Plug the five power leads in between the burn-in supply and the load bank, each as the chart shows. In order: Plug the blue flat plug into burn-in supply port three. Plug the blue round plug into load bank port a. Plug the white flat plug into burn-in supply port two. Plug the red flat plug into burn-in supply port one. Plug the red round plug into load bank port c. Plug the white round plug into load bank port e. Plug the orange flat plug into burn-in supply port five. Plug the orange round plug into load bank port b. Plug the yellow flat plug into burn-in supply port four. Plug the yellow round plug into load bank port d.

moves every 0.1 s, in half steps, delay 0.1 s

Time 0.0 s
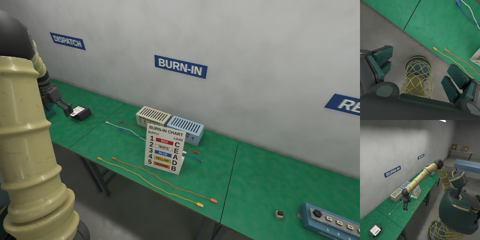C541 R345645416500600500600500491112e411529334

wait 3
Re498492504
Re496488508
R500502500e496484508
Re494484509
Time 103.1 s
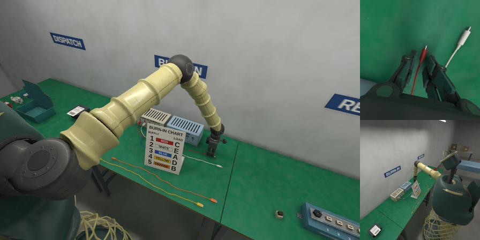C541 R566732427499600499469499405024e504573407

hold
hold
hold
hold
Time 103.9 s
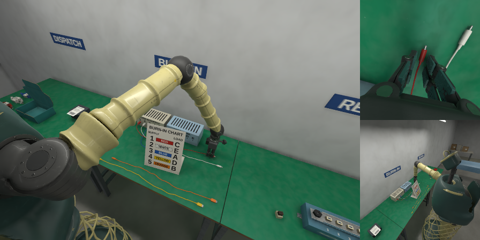C541 R566732427500600500469500405024e504573406

hold
R499502498
R497506499
R497506499
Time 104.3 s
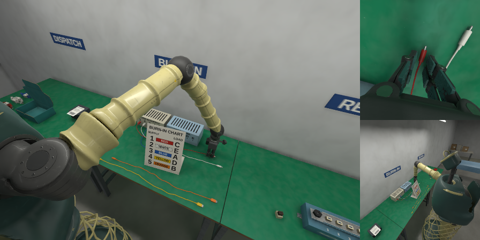C541 R566733426500600500469499405024e504574406

R499506498
R499504498
R497504499
R497504499
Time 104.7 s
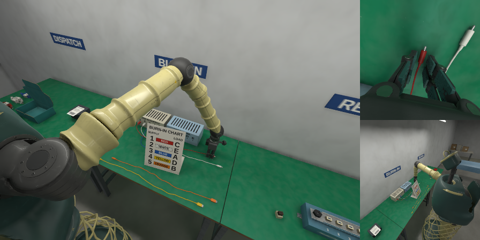C541 R566734426500600500469499405024e504575406

R497498499
hold
hold
hold
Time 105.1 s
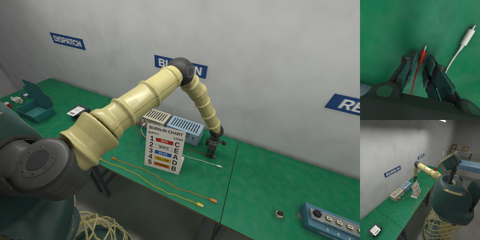C541 R565734426500600500469500405024e504575406

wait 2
R500498500500500500476
R500496500
hold
R499496498
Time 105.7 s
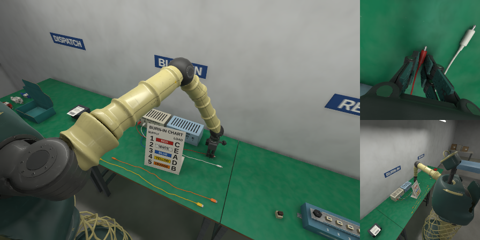C541 R566734426500600500469499405011e504574406

hold
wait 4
R497496499
hold
hold
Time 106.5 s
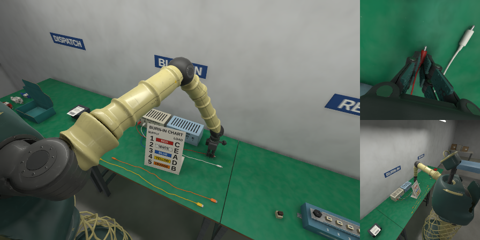C541 R565733426500600500469499405010e504574406

hold
R496488501501494497500
R492476498501486497500
R486462497500480500500
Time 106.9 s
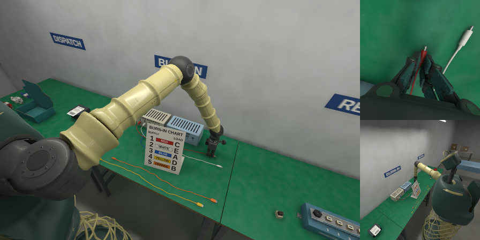C541 R565731426501600500473500404010e504571406

R481458493500476500500
R479464497500472500500
R474474498500468500500
R469484501498466501500
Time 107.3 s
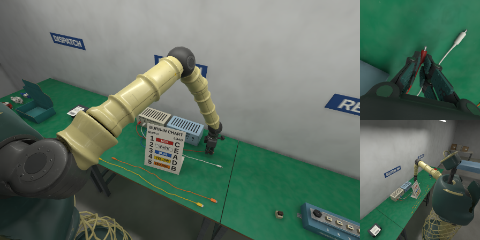C541 R560724425501600500494501400010e504562403

R468488502500466500500
R468490499500466500500
R470490498500466500500
R467492500498468501500
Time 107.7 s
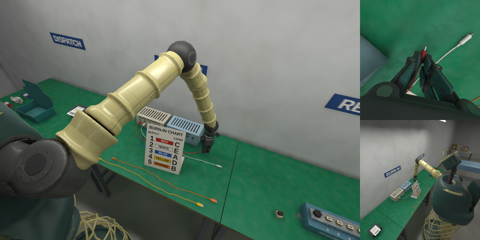C541 R554722426501600501520500402010e504557401

R463494503498468501500
R460494505500466500500
R459496508500466500500
R457496512500468500500
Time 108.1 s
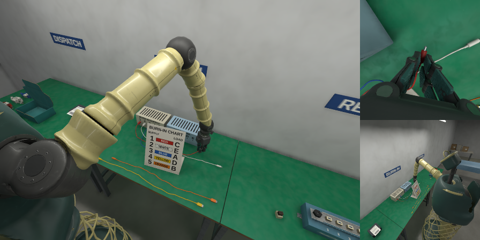C541 R546721427500600500544500410011e503553401

R458496516500468500500
R456496517500466500500
R453498517500466500500
R454498518500466500500
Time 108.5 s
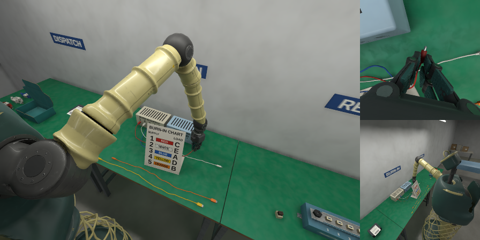C541 R536721430501600500565500424011e500551402

R452498522500466500500
R449502521500468500500
R443506523500468500500
R435508529500468500500
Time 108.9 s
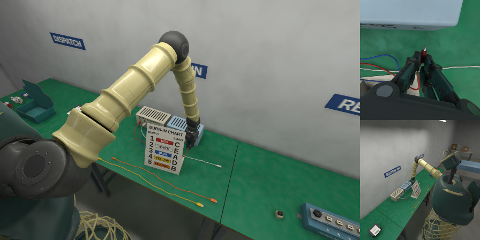C541 R526721435501600500582500442011e496551405

R427508534500470500500
R431508536500478500500
R442508536500484500500
R459506529500490500500
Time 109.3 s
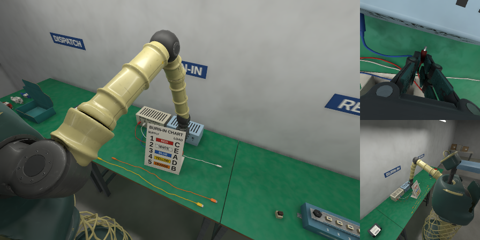C541 R511723443501600500591499458011e486552411

R473504520500494500500
R486502512501498502500
hold
hold
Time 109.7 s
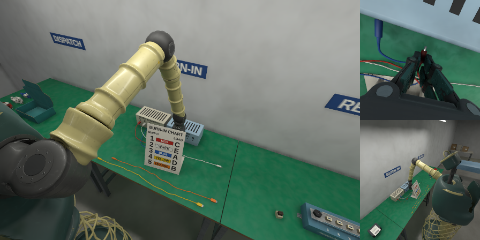C541 R508724446500600500592500460011e484553413

R499498498
R498498501
R502494506
R506492513
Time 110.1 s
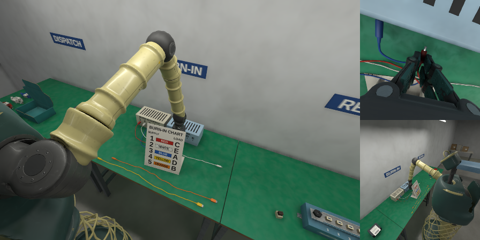C541 R508724446500600501592500460011e484553412

R507494514
R507498510
R504498507
hold
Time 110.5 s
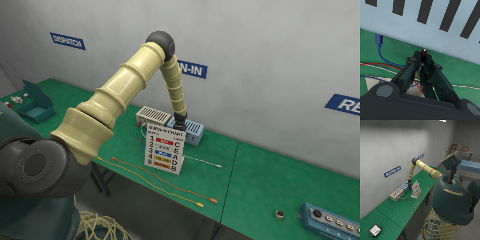C541 R510723449500600500592500460011e484553413

hold
hold
R500500500
R501502502
R502502506
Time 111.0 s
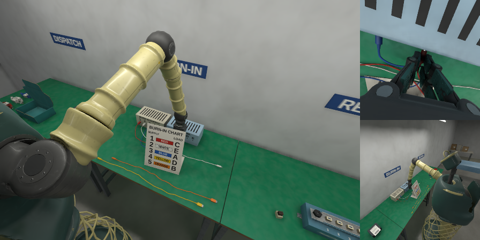C541 R510723449500600500592500460011e484553413

R501500509
R500500507
R500500507
R500500507
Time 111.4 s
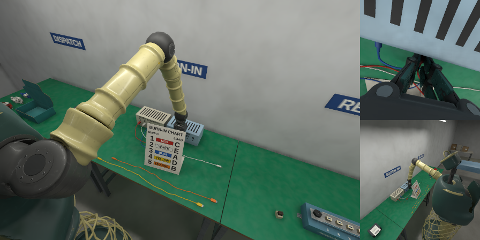C541 R510723450500600500592500460011e484554413

R503500508
R504500509
R505502511
R506502513
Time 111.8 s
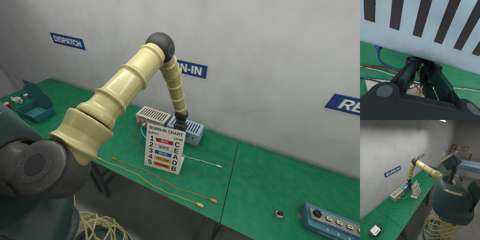C541 R511723451500600500592500460010e484555413

R506502513
R506502513
R505500511
R504500514
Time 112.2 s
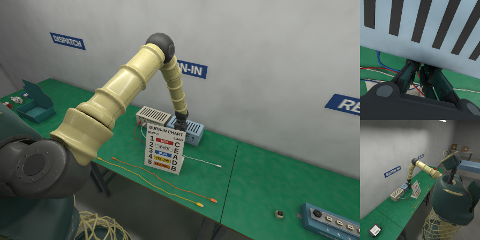C541 R511723452500600500592500460010e484555414

hold
hold
hold
R502502506
R500502500
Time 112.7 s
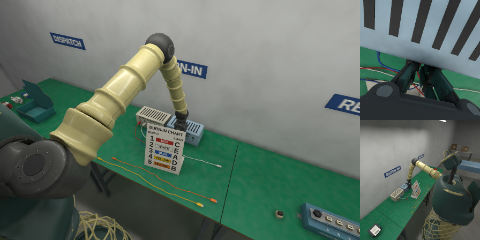C541 R511723452500600500592500460010e483555414

R498500497
R497500495
R497500495
hold
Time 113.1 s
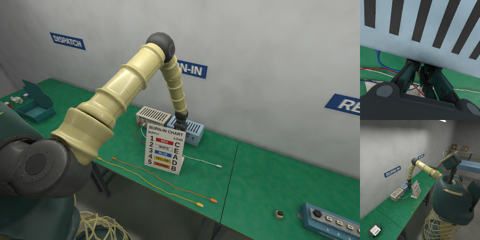C541 R511723452500600501592500460010e484554413

hold
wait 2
R497500495498500501514
R498500497498500501512
hold
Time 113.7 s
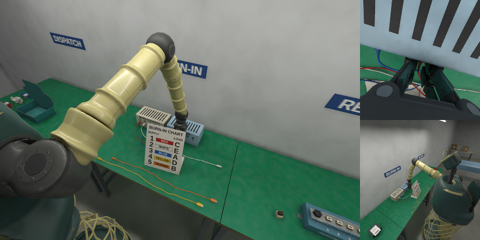C541 R511723451500600500592500460023e484555413

hold
hold
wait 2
R497482495
R497466488501502497500
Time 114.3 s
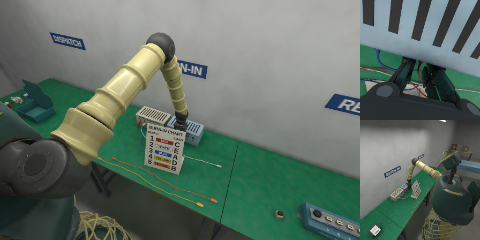C541 R511723451500600500592500460023e484553413

R506458477501508497500
R520462465500514500500
R537476461500522500500
R545492463500530500500
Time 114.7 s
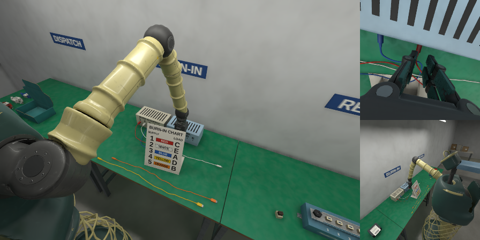C541 R514715446501600501588499453023e485546409

R549500470498534501500
R549502472498534501500e521506491
R550500474500534500500e517508493
R548500475502534499500e521506491
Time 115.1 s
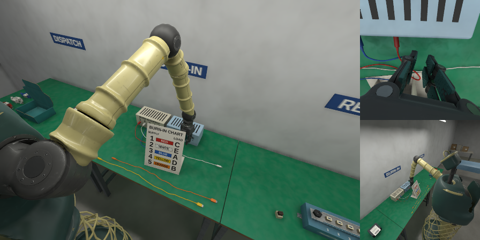C541 R524715439500600500574500433023e490547406

R549500472500534500500
R548498471500534500500
R547498469500534500500
R547498469500534500500
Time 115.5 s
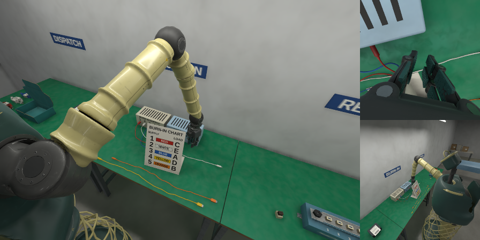C541 R535715433500600500554500416023e496547403

R547498469499534498500
R547498469499534498500
R546500467502534499500
R549502465502534499500
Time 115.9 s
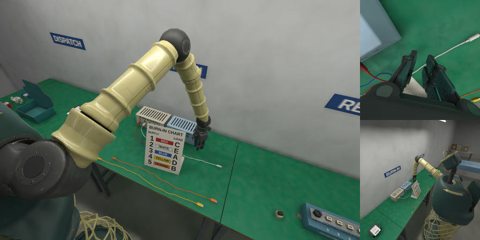C541 R546715426501600500531500405023e500549401

R548506464500534500500
R548510461500534500500
R545512463500534500500
R547514462500534500500
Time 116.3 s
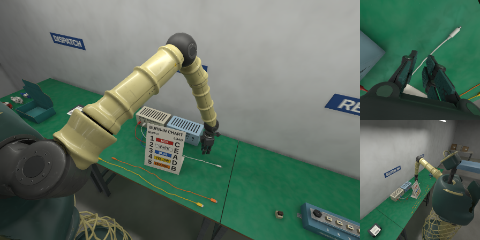C541 R556717418501600500505500400023e506552398

R547518462500534500500
R545520463499534498500
R541518468501530497500
R533516473502524499500
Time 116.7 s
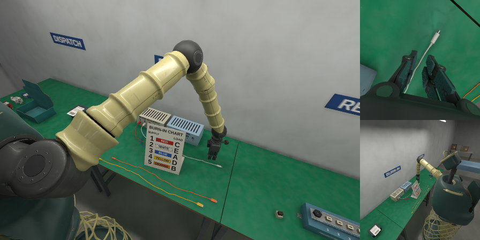C541 R567721410501600500480500402023e511558396

R524510482500518500500
R517506486500512500500
R507502493
hold
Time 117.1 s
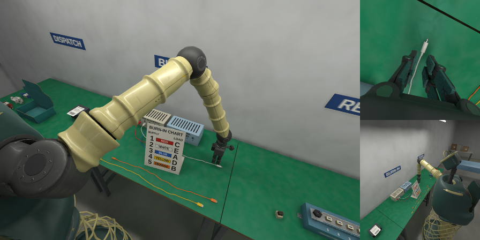C541 R572723407500600500468500405023e514560394

hold
R505518497500504500500
R514536496498506501500
R511540495
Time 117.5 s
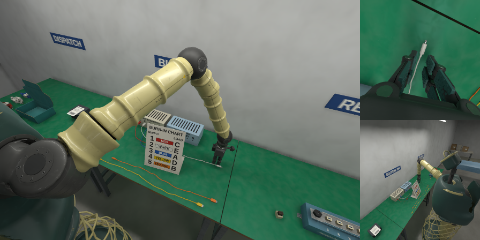C541 R573726406500600500466500406023e515565395

R502530499
R496514498
hold
hold
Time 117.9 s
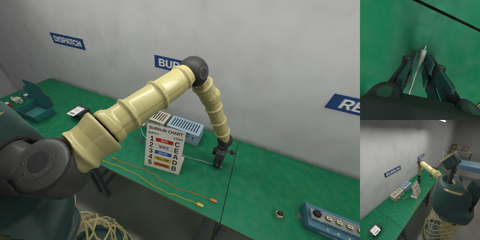C541 R574732405500600499466499406023e516568395

hold
R500500500
R500506500
R500512500
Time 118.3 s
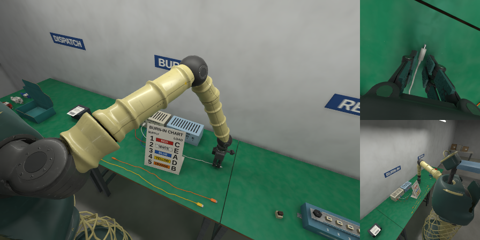C541 R574732406500600499466500406023e516569395

R498510501
R497506502
R498502501
R500504500
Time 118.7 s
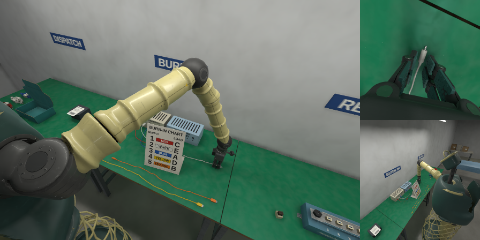C541 R573734406500600499466500406023e517571395

R500506500
R500500500
hold
hold
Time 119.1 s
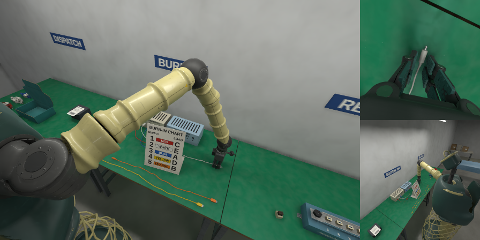C541 R574734406500600500466500406023e517571395

R497500499
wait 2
R499498498500500500477
hold
R499496498
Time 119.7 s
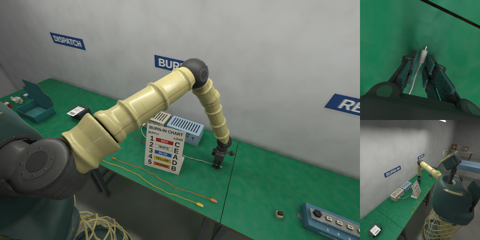C541 R574734406500600500466500406013e517571395

hold
hold
hold
R496488501500494500500
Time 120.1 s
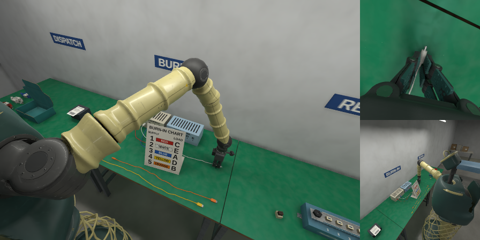C541 R574734406500600500466500406010e517570395

R492476503500488500500
R490460507500482500500
R487454509500476500500
R483460511500472500500
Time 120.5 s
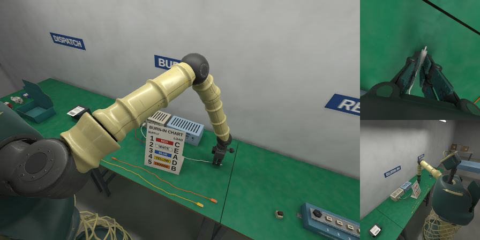C541 R572727407500600500479500402010e516563393

R482472512500468500500
R481482515500466500500
R478488517500466500500
R474490519500468500500
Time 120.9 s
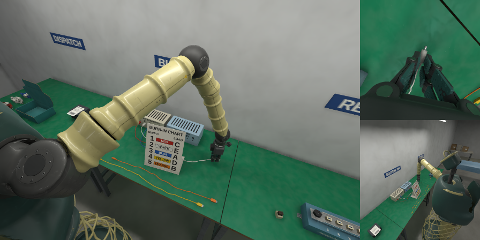C541 R568722410500600500503500400010e515558392

R472490519500468500500
R470490520500468500500
R469492523500466500500
R468496521500466500500
